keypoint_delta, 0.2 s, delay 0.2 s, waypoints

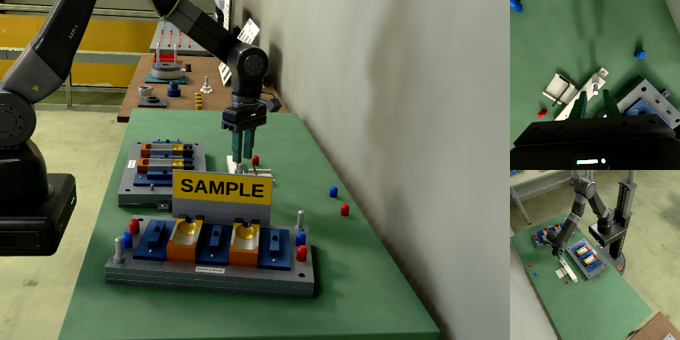R -2 456 1229, 0 100 0, -62 0 -79, 30. Base. Camera 1412, 2 37 93, 100 -6 0

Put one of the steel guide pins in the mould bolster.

R497535501 B500500500
